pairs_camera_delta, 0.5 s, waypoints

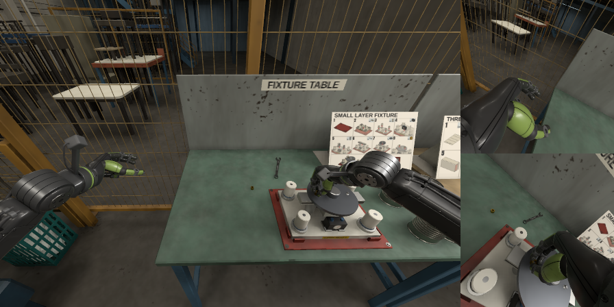R 301 130 568, 1 80 60, -8 -59 80, 3, tips 15 38 123, 24 56 125, 5 57 125, -10 40 59, -21 40 53. L -304 39 536, 61 14 78, 67 44 -60, 63, tips 15 -8 124, 24 -86 126, 6 -86 125, -10 -40 66, -21 -39 59. Base. Camera 584, 0 -80 -59

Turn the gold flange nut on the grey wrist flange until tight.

R: position x=-2 y=-2 z=+2 rotation rx=+0.1 ry=+31.6 rz=+23.4 grip=+5 thumb thumb_x=+0 thumb_y=-4 thumb_z=+0 index index_x=+0 index_y=+3 index_z=+0 middle middle_x=+0 middle_y=+4 middle_z=+0 ring ring_x=+0 ring_y=+0 ring_z=-1 little little_x=+0 little_y=+0 little_z=+0 | L: position x=-1 y=+0 z=+1 rotation rx=+0.0 ry=+0.0 rz=-0.1 grip=+1 thumb thumb_x=+0 thumb_y=+0 thumb_z=+0 index index_x=+0 index_y=+0 index_z=+0 middle middle_x=+0 middle_y=+1 middle_z=+0 ring ring_x=+0 ring_y=+0 ring_z=+0 little little_x=+0 little_y=+0 little_z=+0 | base forward=+0 left=+0 turn_left=+0.0
